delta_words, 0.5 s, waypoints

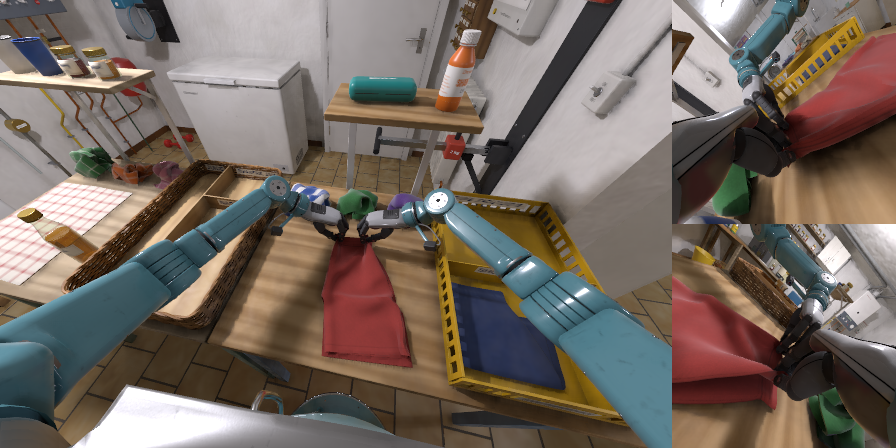R 92 521 398, -29 95 7, -93 -30 22, 0, tips 16 46 121, 22 56 126, 6 54 124. L 1 522 407, 29 96 -1, -96 29 2, 0, tips 17 -44 122, 21 -58 126, 5 -53 123. Base. Head 9 49. Camera 561, 0 75 66, 100 0 0

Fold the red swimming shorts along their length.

R right 1 up 8 near 1 tipaway 0t505530482i496472485m500488494 L up 9 tipaway 0t503469481i498529486m500510495 B500500500 E499500
